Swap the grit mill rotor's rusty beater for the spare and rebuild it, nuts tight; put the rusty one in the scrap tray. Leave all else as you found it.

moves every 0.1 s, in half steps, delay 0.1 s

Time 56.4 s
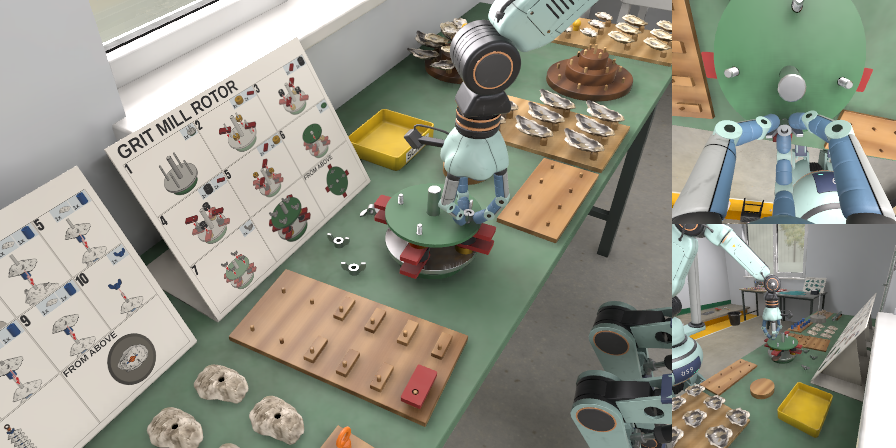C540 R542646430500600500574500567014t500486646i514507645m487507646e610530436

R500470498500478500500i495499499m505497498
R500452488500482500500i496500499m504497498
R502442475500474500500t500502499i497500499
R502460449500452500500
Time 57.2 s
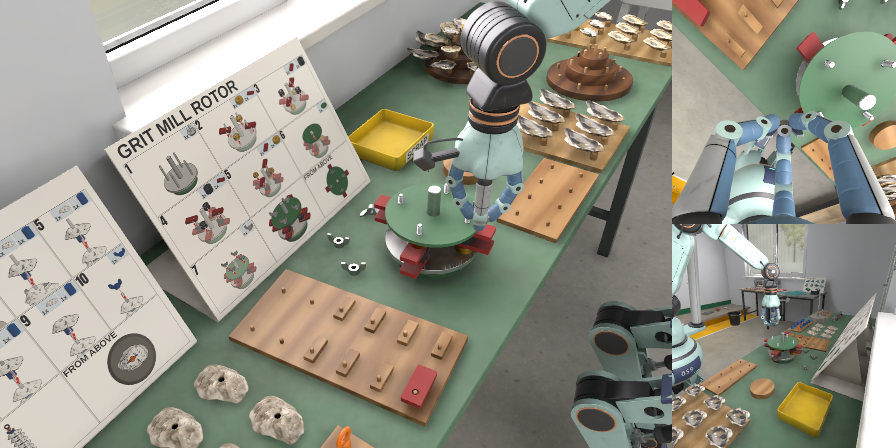C540 R542635410500600501511499599014t500486645i513507646m486507646e614527430

R503530455498458500500m507496497
R500548478498478498500t500504499i494498498
R499558494t500502499i497500499m505497498
R500562500
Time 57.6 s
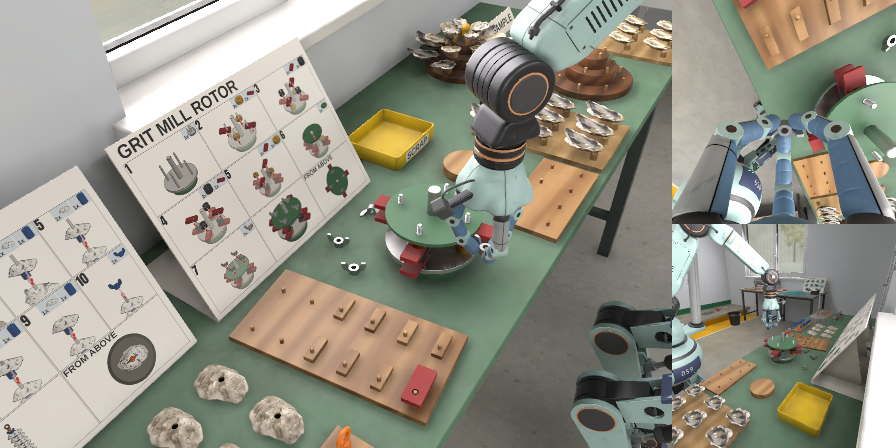C540 R542646404501600500491500600013t500486646i513507646m486507646e609530427

R500562500m505497497
R500562500
R500562500
R500564500
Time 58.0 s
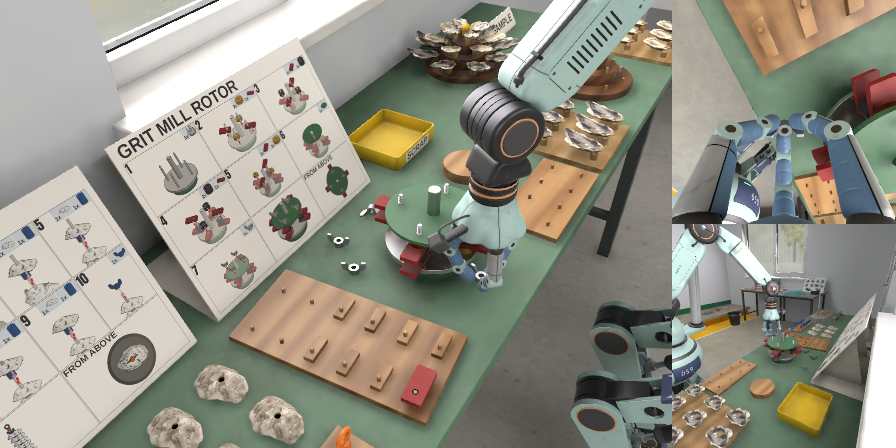C540 R542659404501600500491500600014t500486646i514507646m486507646e602536425

R500562500
R500552500t500503499i495499498m506497497
R500540500i496500499
R500520500t500502499i497500499m505497498
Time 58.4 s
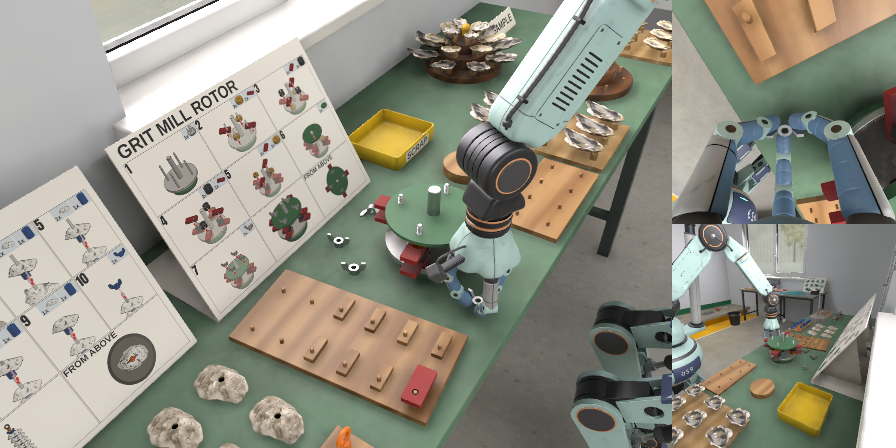C540 R542670404501600500491500600013t500487646i514507646m487507646e596541424

hold
Ri496500499
R500500500
Ri498500499m504498498
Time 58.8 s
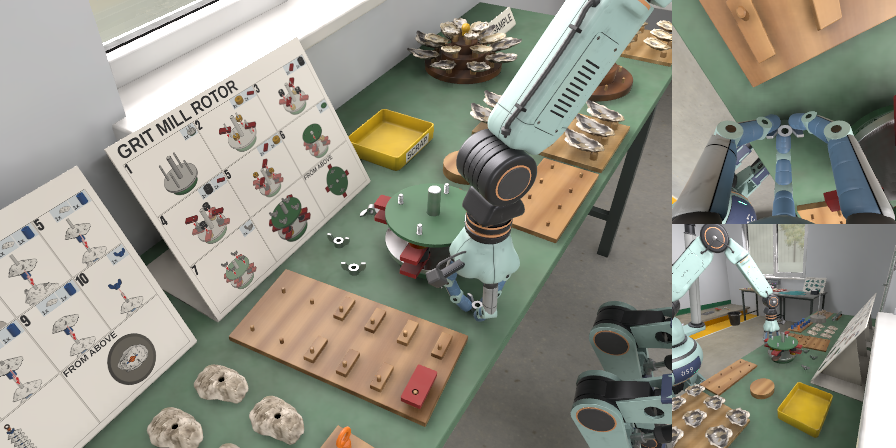C540 R542670404500600500491500600014t500486646i513507646m486507646e596541424

Rt500501500i499500500m502499500
Rt500499500i501501500m499501500
Rt500496500i503502500m497502500
Rt500494500i505503500m495503500
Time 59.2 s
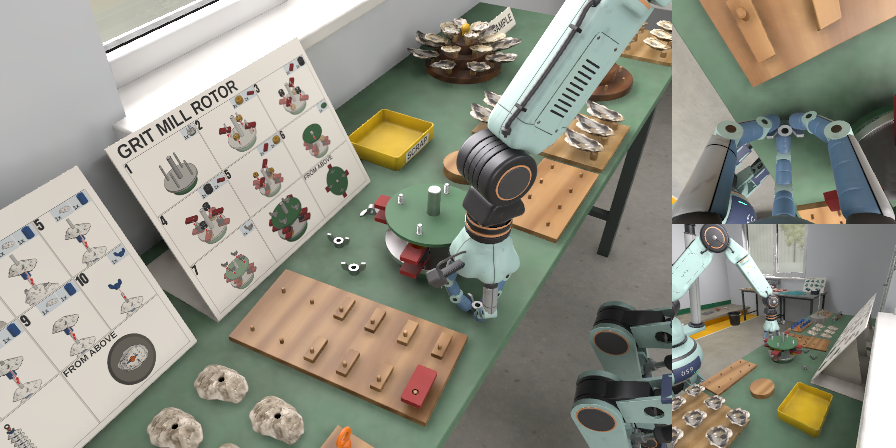C540 R542670404500600500491500600018t500484646i515508646m484508646e596541424

Rt500482500i515509500m485509500
Ri513508500m487508500
Rt500488500m489507500
hold
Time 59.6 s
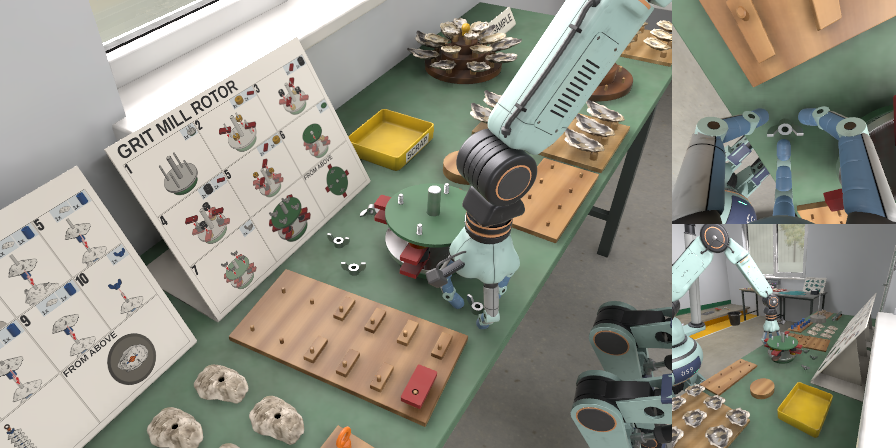C540 R542670404500600500491500600048t500468646i528516646m472516646e596541424

Rt500499501i502501501m499501501
R500496500
R500478500
R500456500
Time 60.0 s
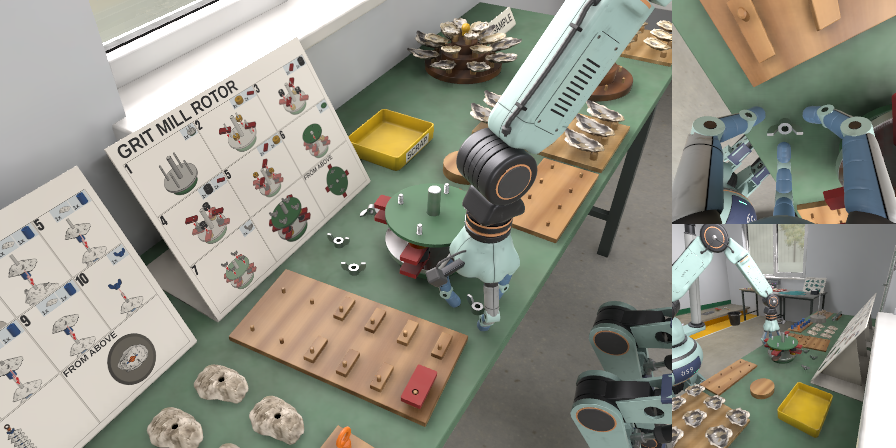C540 R542667404500600500491500600050t500467647i529517647m471517647e597540424

R500432500
R500418500
R500410500
R500408500
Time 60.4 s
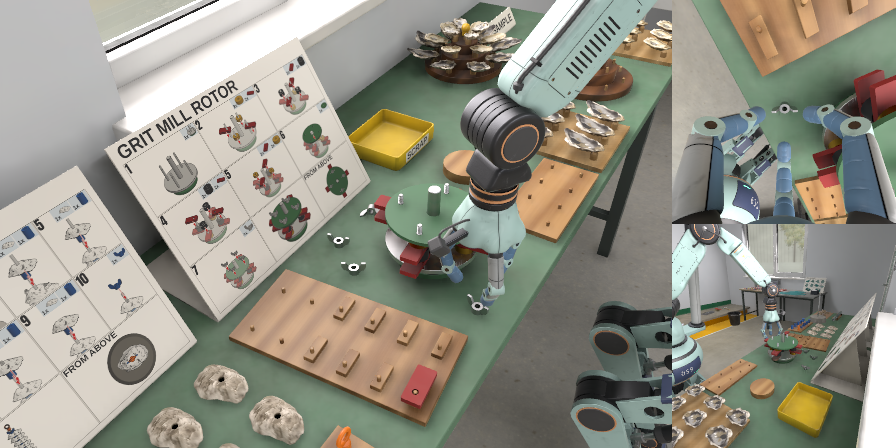C540 R542649404500600500491500600050t500467647i529517647m471517647e605533426

R500408500
R497414507500498500500
R487438535500494500500
R474466563500490500500
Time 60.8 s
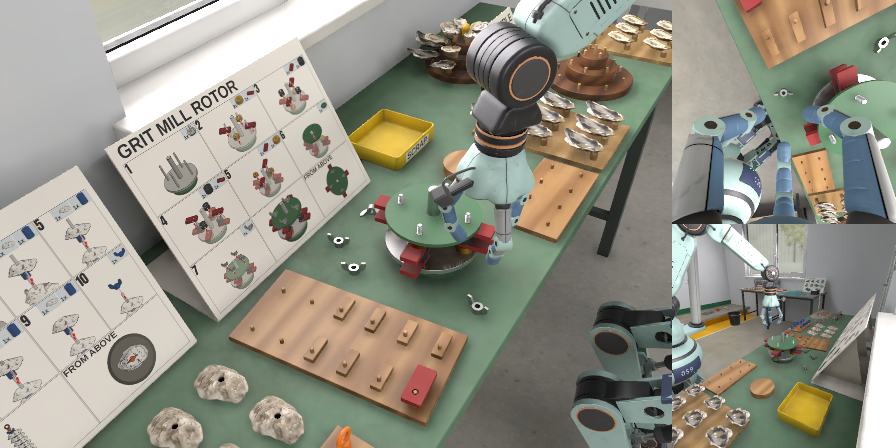C540 R541633409499600500488500599050t500467647i529517647m471517647e614527429

R463488585500486498500
R459498596502484498500
R461502596502484500500
R467500584500484502500
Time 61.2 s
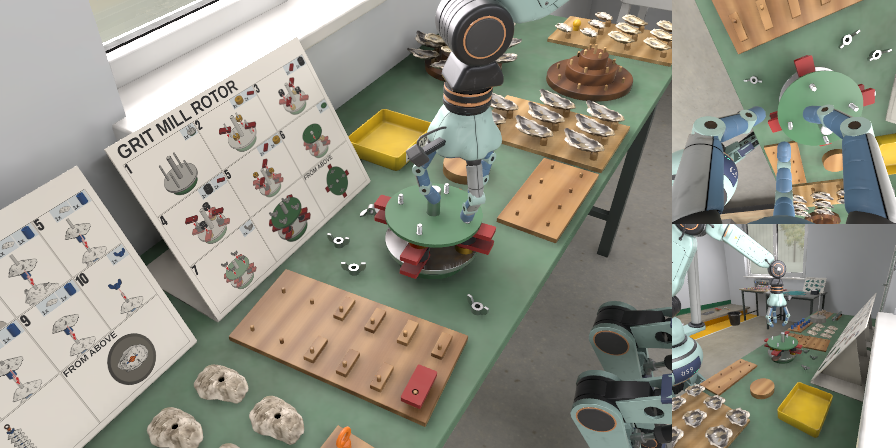C540 R533632426500600500478501598050t500467647i529517647m471517647e610530434

R476500563500488502500
R483500541502494500500
R491500520502496500500
hold
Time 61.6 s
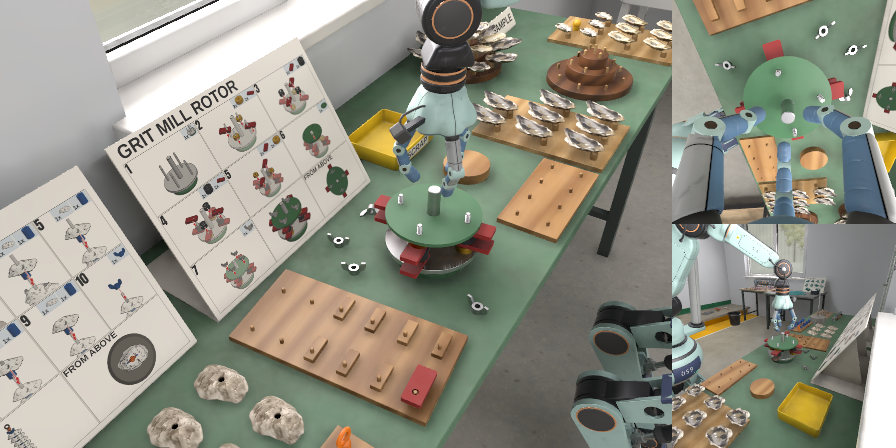C540 R529632436500600500472501596050t500467647i529517647m471517647e608532437

hold
hold
Rt500499500
Rt500488502i510506502m490506502
Rt500460501i532519501m467519501
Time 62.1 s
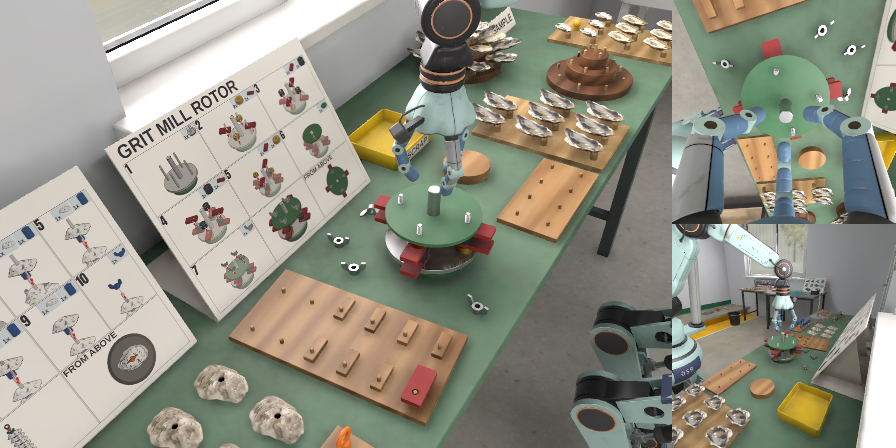C540 R529632436500600500472500596061t500461648i533519648m467519648e608531437

Rt500440491i550529492m448530491
Rt500440481i556533480m447531482
Rt500460480i541523479m460523479
Rt500480486
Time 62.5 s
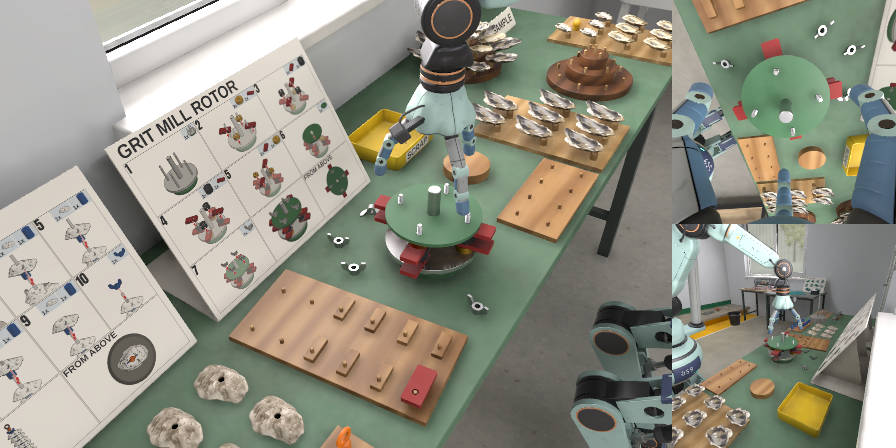C540 R529632436500600500472500596142t500399634i591552633m411552633e608531437

Rt500491493
hold
Rt500498497i501501499
R500502500t500506504i494497504m506496504
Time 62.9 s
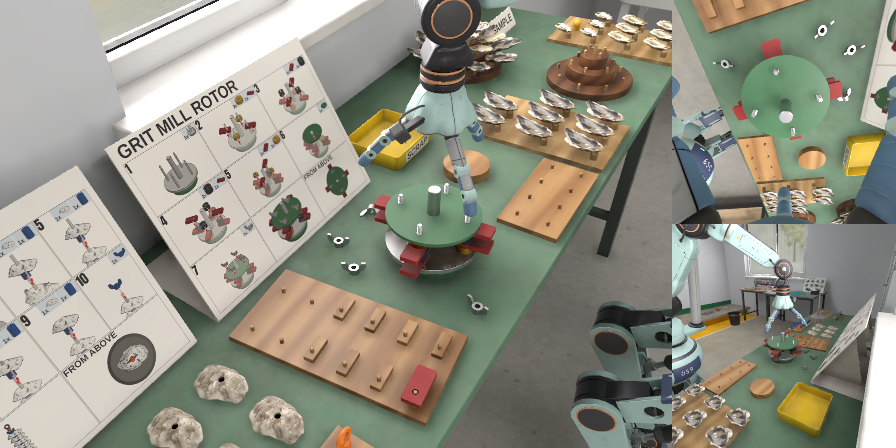C540 R529632436500600500472500596142t500391627i595554629m406554630e608531437

R498518500t500512510i488494509m511494508
R498538500i489494508
R500556500500502500500t500506505i496498503m504498503
R502566500t500504502i498498501m503498502
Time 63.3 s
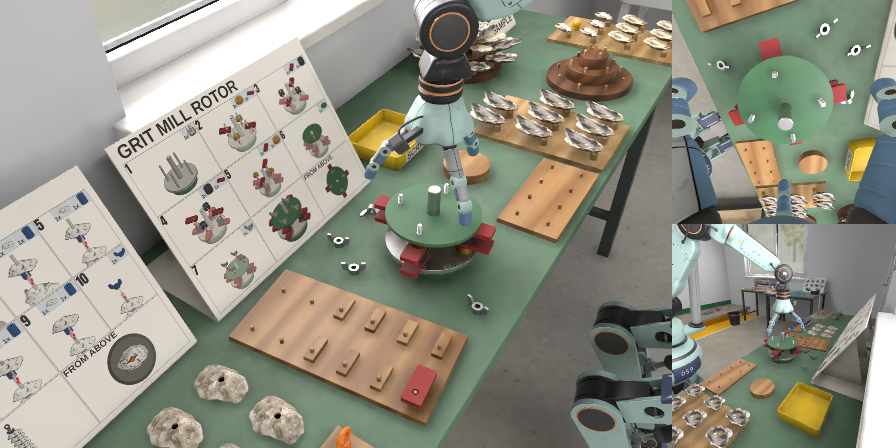C540 R529641436500600500473500596142t500402637i585549637m416549637e605534437

R502564500t500502501i498499501m501499501
R500554500i498499501
R500544500
R500534500
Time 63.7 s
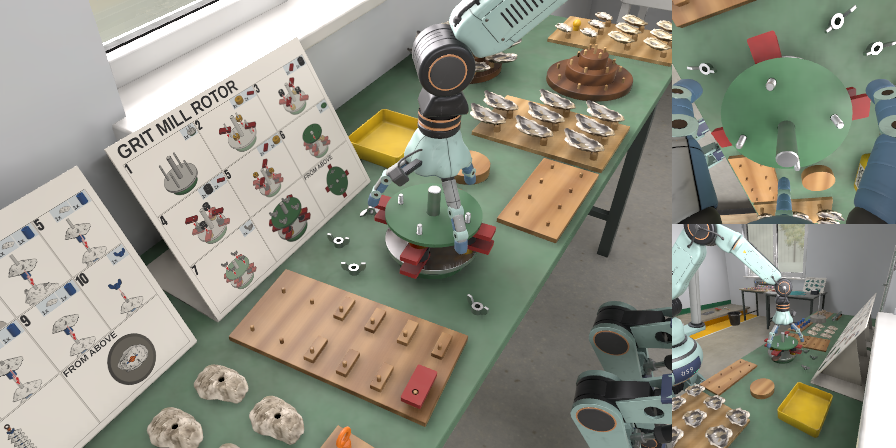C540 R529652436500600500473500596142t500404638i583548637m417548638e600538437

R500516500
hold
R500500500
hold
Rt500506504i496497504m506497504
Rt500512508i490494508m511494508
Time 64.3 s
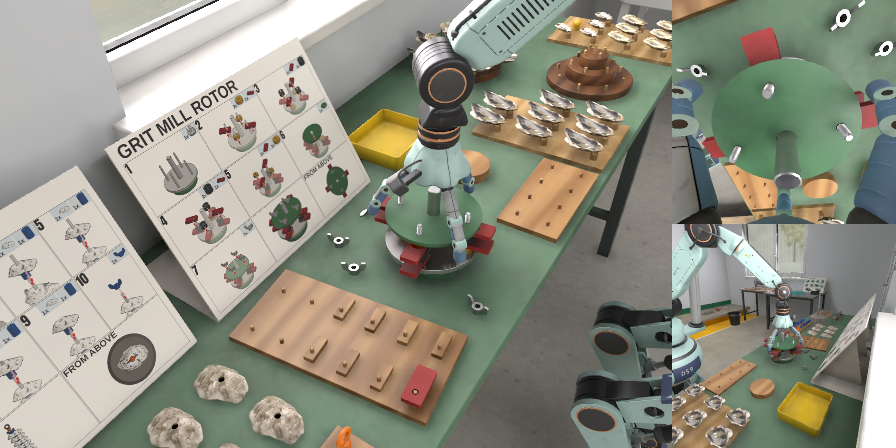C540 R529654436500600500473500596142t500404638i583548637m417548638e599539437

hold
Rt500510506i489494507m510494506
Rt500508503i489494504m499500500
R500502500t500508501i499500500m499500499
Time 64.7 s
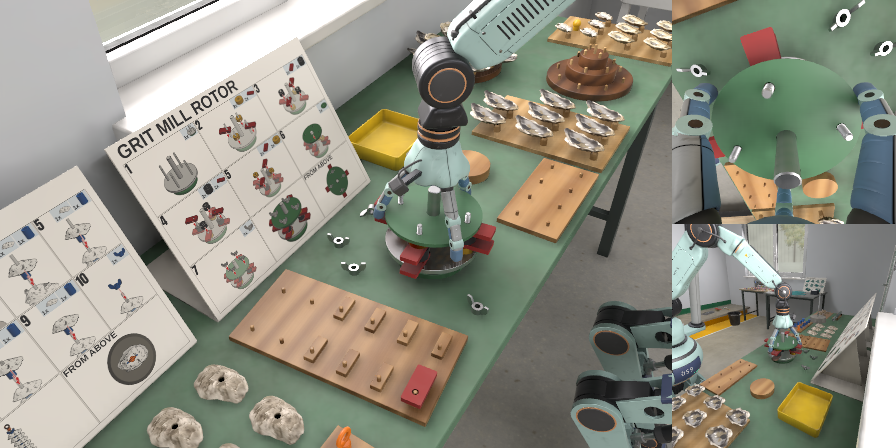C540 R529654436500600500473500596142t500418647i574543645m425543644e599539437

Rt500504500
Rt500504501i485491506m520489507
Rt500516504i465479508m537479509
Rt500528505i450471506m550472507
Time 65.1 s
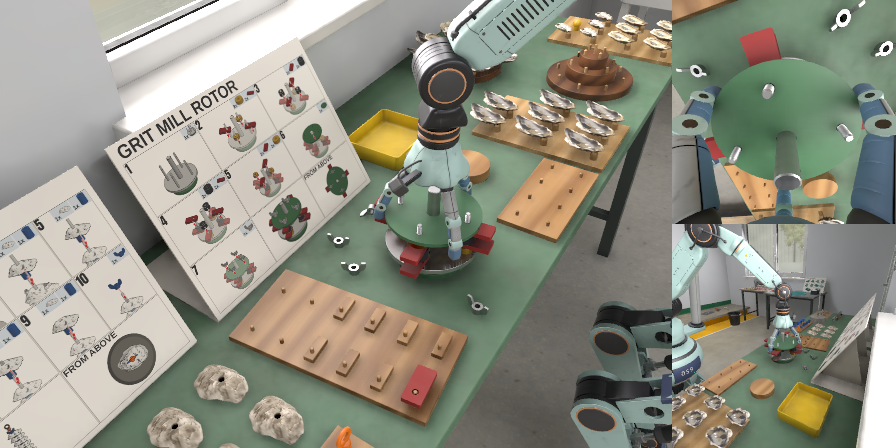C540 R529654436500600500473500596142t500420646i572541645m427541645e599539438

Rt500530505i452474505m546475506
Rt500536504i452475500m548475502
hold
Rt500535504m547474502
Rm547472502
hold
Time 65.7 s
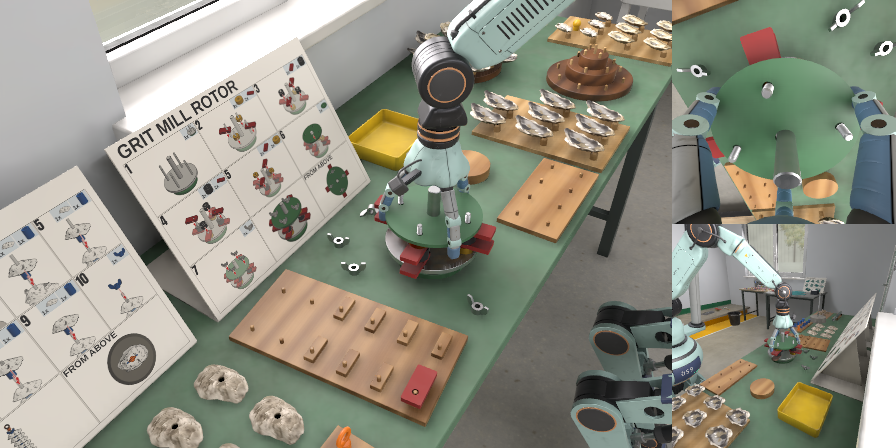C540 R529654436500600499473501596141t500423647i568539646m431540646e599539438

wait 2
R500490500i452472501
R500476500
R500454500
R500440500
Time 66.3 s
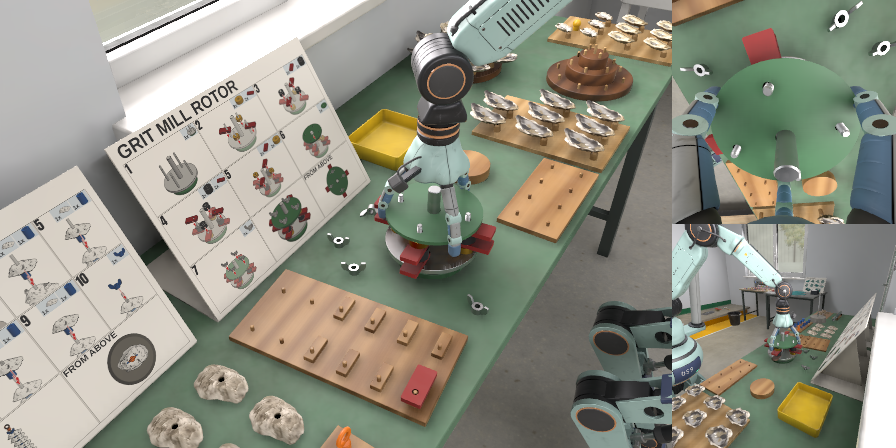C540 R529650436500600500473500596142t500422647i569540646m430541645e601537437

R498430500
R500432502500502500500
R507436519500508500500i452471501m548470503
R517442542500516500500
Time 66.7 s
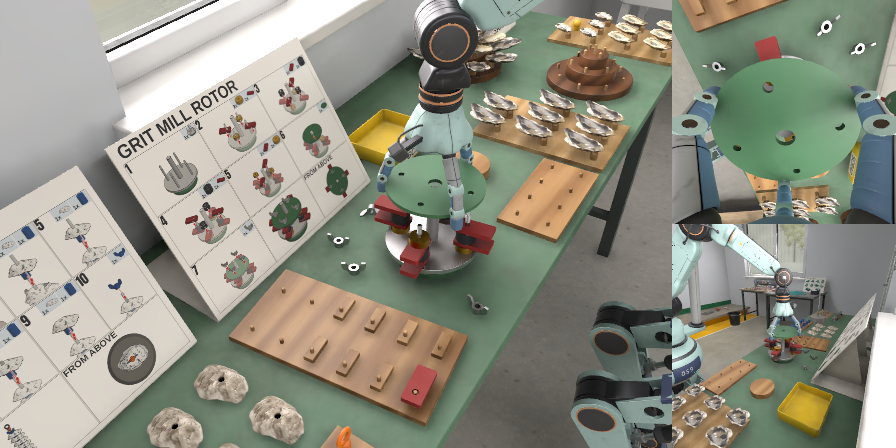C540 R530635439500600500476500597142t500421647i570540645m430541645e607532438

R528462570500528500500
R537484589500538500500
R540496597500542500500
R541496599502542500500
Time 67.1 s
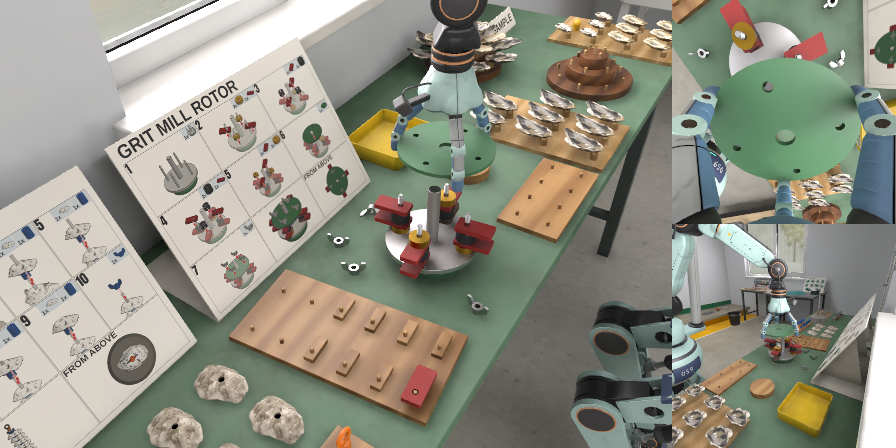C540 R537632455499600499500501600142t500421647i570540645m429541645e613529443

R542494596502540498500i451471502m547469504
R540498597502540498500
R538508597502540500500
R535522589502538500500
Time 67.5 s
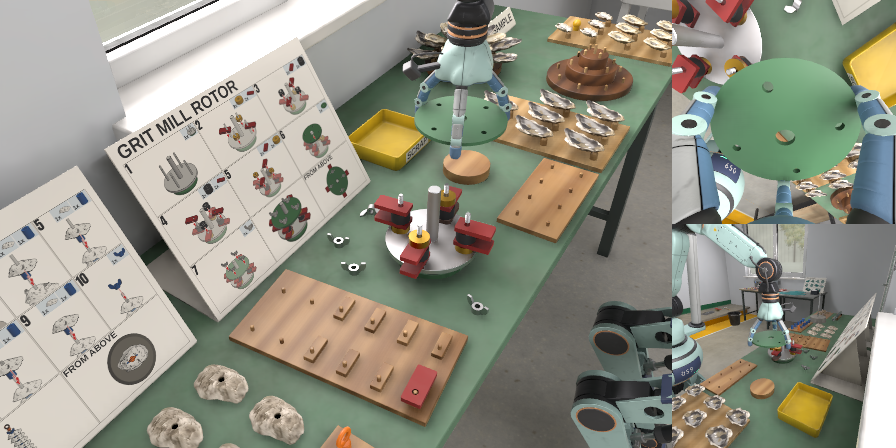C540 R546633476500600500530501595142t500421647i570540645m429540645e616528449

R531548576502532500500
R524572559502524500500
R518582546502518500500
R514580536500514500500
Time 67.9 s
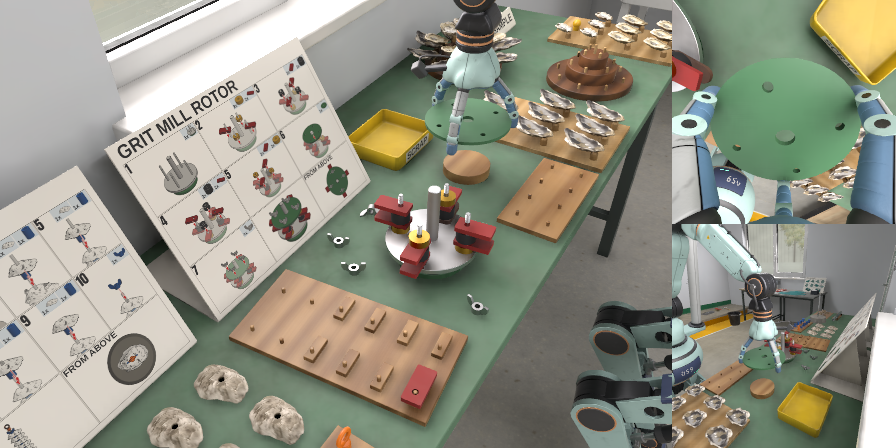C540 R551650491500600500550500587142t500421647i570540645m429540645e612533456

R510572523500510500500
R506562511
R503550504502502500500
R500542502
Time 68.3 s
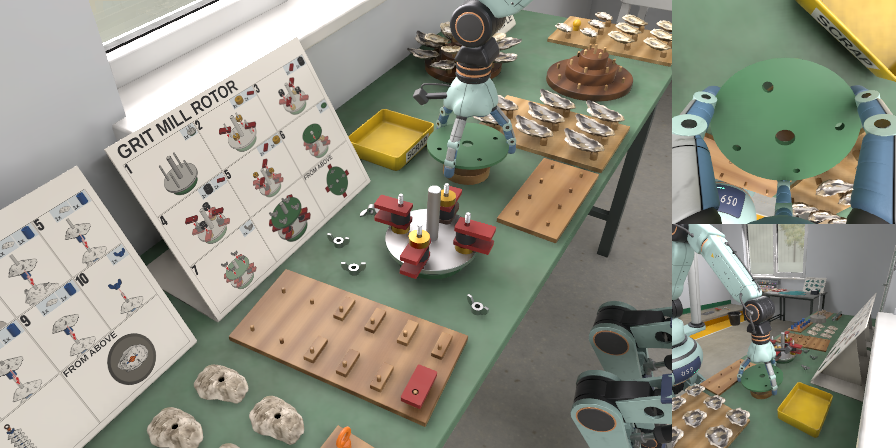C540 R553663494500600500553500585142t500421647i570540645m429540645e606540461

R500536500
R500528498
R502514498i452470502m547469504
hold
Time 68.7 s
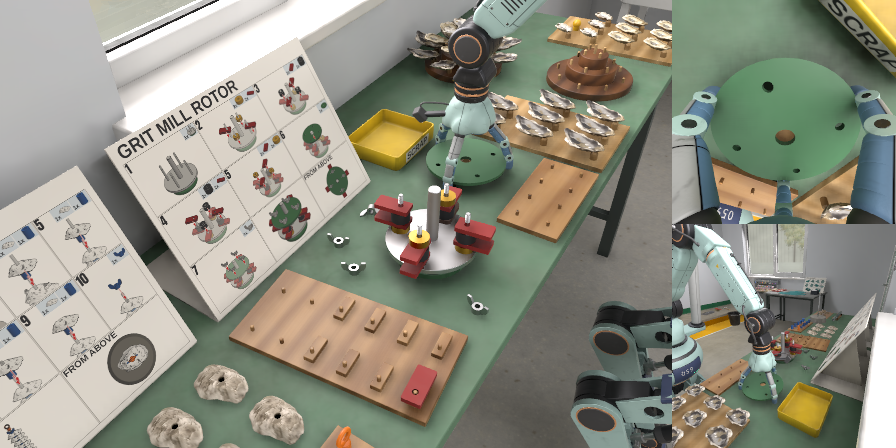C540 R552670494500600500553500585142t500421646i570540645m429540645e603543463

hold
R500496500
R500500500t500529505i464477505m535477506
Rt500509502i488492504m512492504
Rt500499500i501501500m499500500
Rt500497500i502502500m498501500
Rt500496500i503502500m497502500
Rt500486492i511507493m490506494
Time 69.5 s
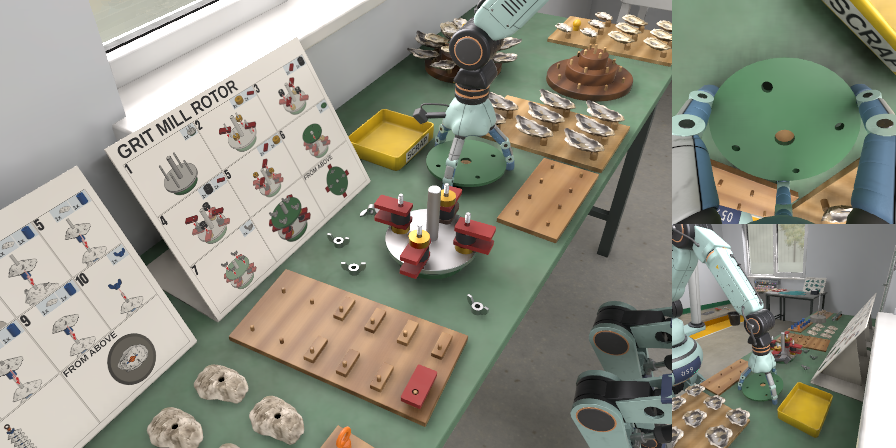C540 R553670494500600500553500585142t500416645i574542644m424542644e603543463

Rt500485490i511507492m491507493
Rt500491494i509506494m494505495
Rt500499499i502501498m499501498
Rt500503502i499499501m501499501
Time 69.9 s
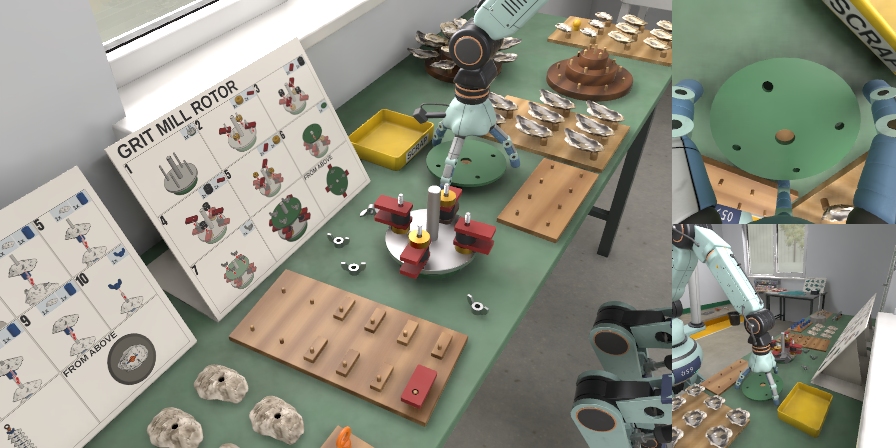C540 R553670494500600500553500585142t500404638i584548638m417548638e603543463

Rm502499501
Ri499499501
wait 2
R498498500
R498480500
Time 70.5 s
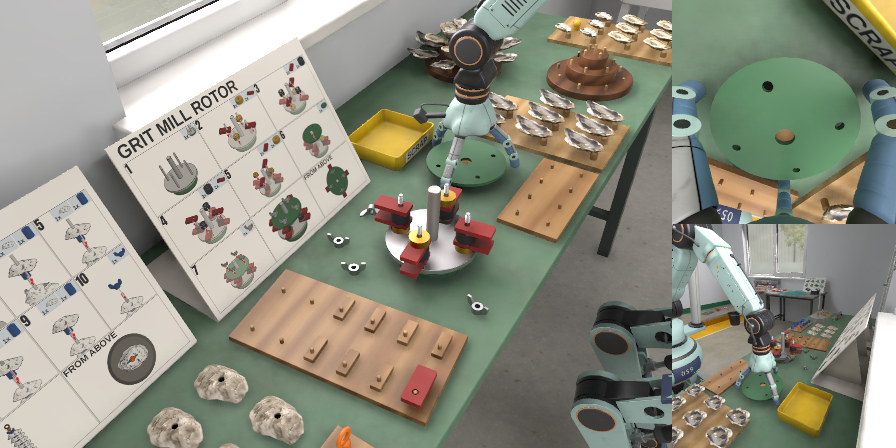C540 R552670494500600500553500585142t500406639i582547639m419547639e603543463

R500462500
R502450500
R500450500
R500468500
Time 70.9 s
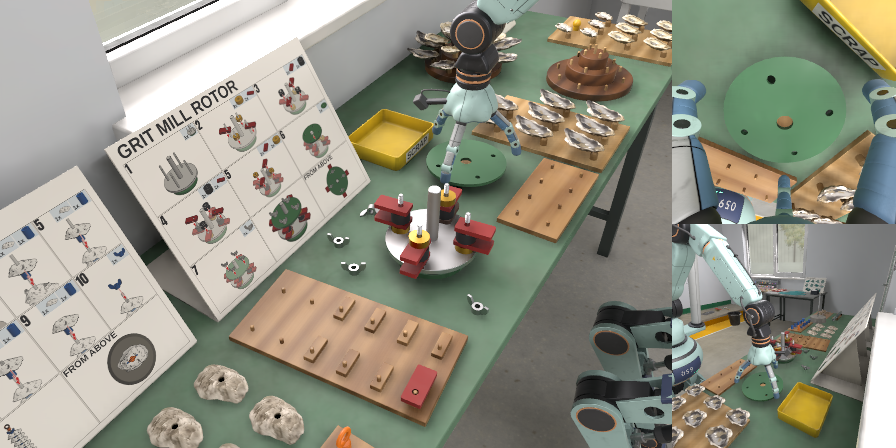C540 R552659494500600500553500585142t500406639i582547639m419547639e607538460

hold
hold
hold
R497482494500490500500t500506504i495497504m504497504
R496464488500476500500t500512507i489494507m509494507
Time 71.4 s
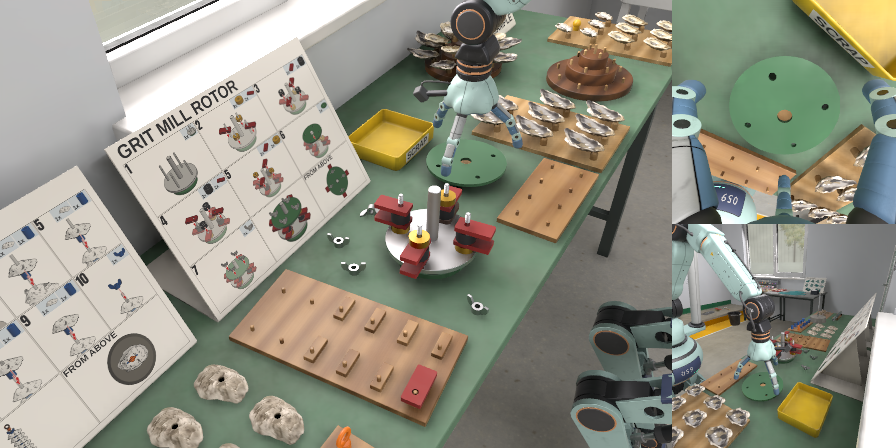C540 R552657493500600500551500586142t500407640i581546640m419547640e608537460

R492460477500452500500i489494507m510494507
R488466465500432500500t500510504i489494505m512494505
R485470460500422500500t500507501i491495502m511494502
R485470460500420500500t500505501i488493501m510494501
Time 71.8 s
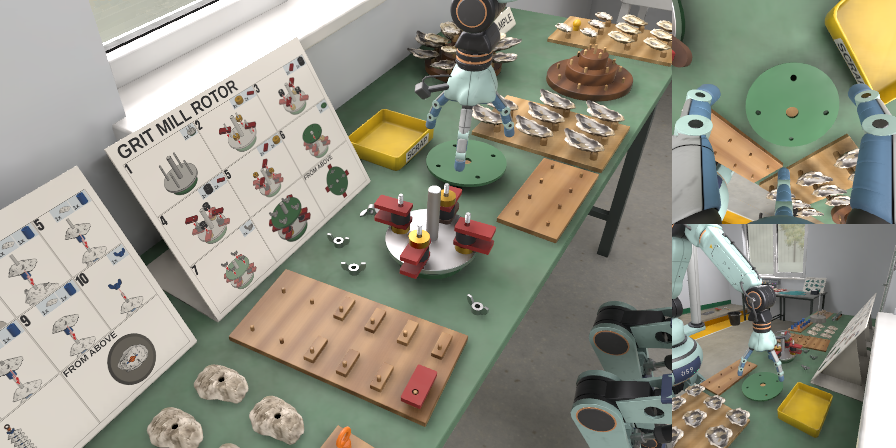C540 R550649487500600501508500600142t500420646i568539647m432539647e611533455

R485470460500418500500t500504500i489494500m510494500
R485470460498418500500t500504500i490494500m510494500
R486472462498420498500t500510500i490495500m509495500
R486470462500418500500t500510500i490494500m510494500
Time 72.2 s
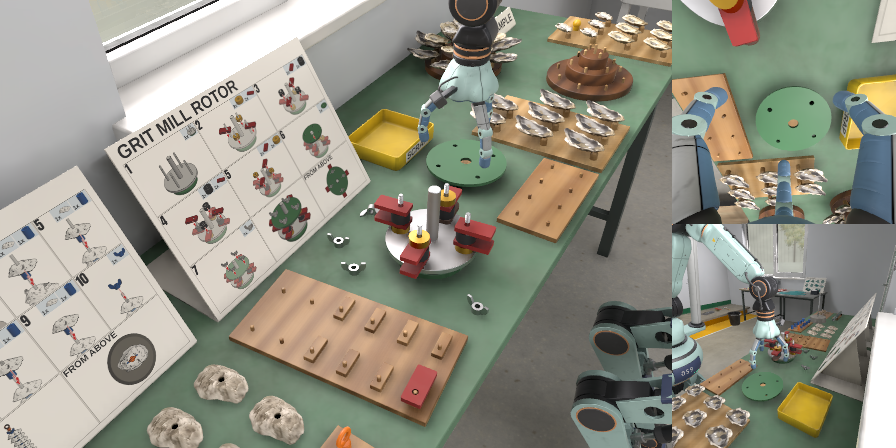C540 R547643478500600500449500586118t500427647i556532647m444532647e613531451

R485470460500418500500t500510500i490494500m510494500
R485472460500420500500t500508500i490494500m510494500
R485474460500420500500t500508500i490494500m510494500
R485478460500418500500t500509500i490494500m510494500
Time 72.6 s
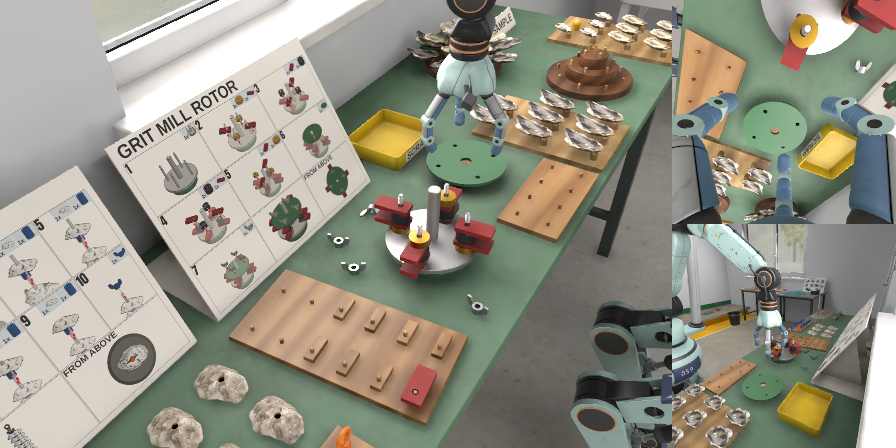C540 R544637471499600501412499547096t500438647i545526647m454526647e615529447

R487486460500418498500t500509500i490494500m510494500
R485492460500420498500t500510500i489494500m511494500
R486498462498420500500t500510500i489494500m511494500
R486500462498418500500t500510500i495498500m506497500
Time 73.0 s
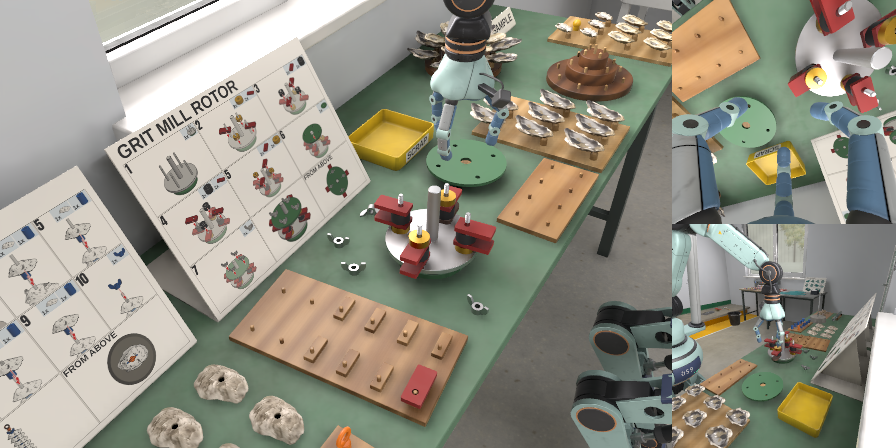C540 R541635462500600501401500488070t500449647i534519647m466520647e614528444

R485500460500418500500t500512500i495497500m505497500
R486500462500420500500t500512500m503498500
R488500462500424500500t500512500
R489500467500432500500t500507498i490494497m511494497
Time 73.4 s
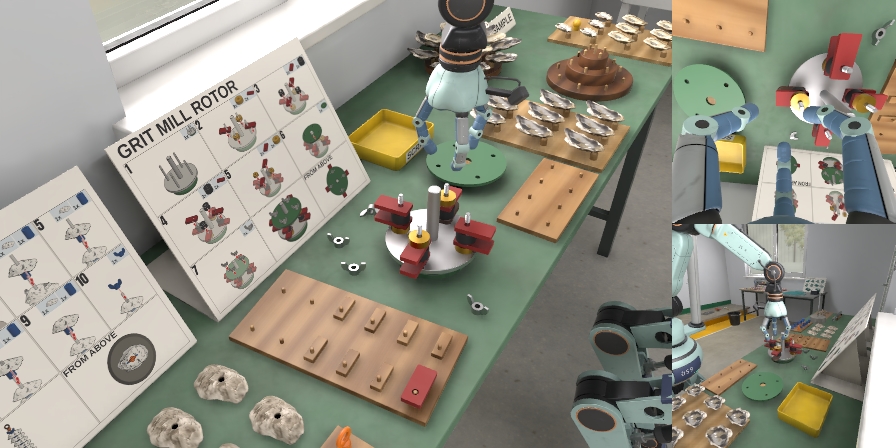C540 R538635452500600500430500429050t500465647i527516647m472516647e613529442

R492504477500450500500t500504500i499500500m501500500
R494508487500468500500
R497506494t500501501
R500502498500496500500
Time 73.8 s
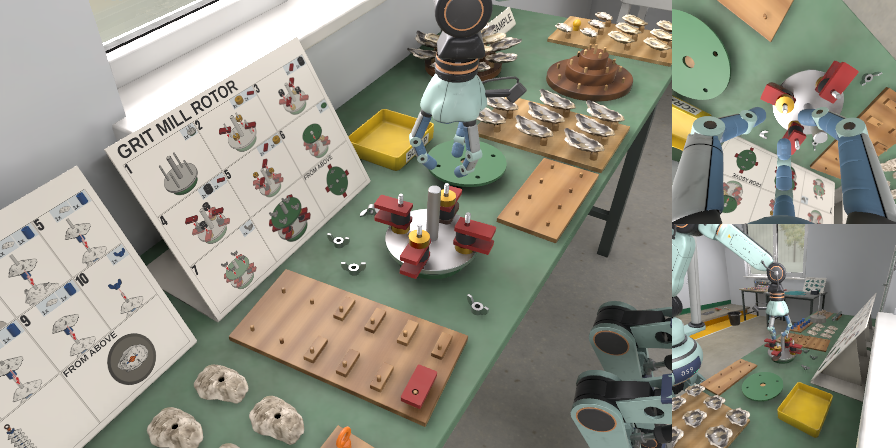C540 R536636449500600500451500413045t500469647i526515647m474515647e611530441

hold
Ri501500500
hold
hold
R500514500
